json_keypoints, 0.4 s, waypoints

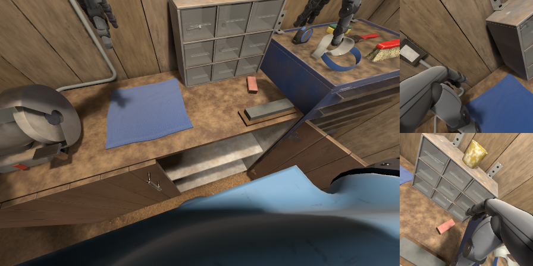R 440 -434 1140, 0 0 -100, 100 0 0, 96, tips 17 -13 122, 29 106 123, 6 107 125, -18 107 121. L 593 76 1138, 0 0 -100, -100 0 0, 96, tips 17 13 122, 29 -106 123, 6 -107 125, -18 -107 121. Camera 146 -23 1285, 51 -16 -85, -31 -95 0
{"right": {"points": [441.0, -434.4, 1259.7, 382.4, -434.1, 1140.0, 498.4, -434.1, 1139.5], "thumb": [16.8, -12.7, 121.9], "index": [29.1, 105.9, 123.5], "middle": [5.6, 107.0, 124.6], "ring": [-18.0, 106.8, 121.1]}, "left": {"points": [593.9, 75.9, 1258.2, 535.4, 76.1, 1138.4, 651.4, 76.2, 1138.0], "thumb": [16.9, 12.6, 122.0], "index": [29.1, -106.0, 123.5], "middle": [5.6, -106.9, 124.6], "ring": [-18.0, -107.0, 121.0]}}

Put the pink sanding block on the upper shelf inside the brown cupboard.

{"right": {"points": [448.7, -433.2, 1246.6, 391.3, -438.9, 1126.5, 507.0, -430.5, 1126.8], "thumb": [16.8, -8.7, 122.9], "index": [29.1, 101.9, 124.5], "middle": [5.6, 102.0, 124.6], "ring": [-18.0, 101.8, 121.1]}, "left": {"points": [593.0, 75.5, 1259.7, 534.9, 75.6, 1139.7, 650.9, 75.7, 1139.6]}}
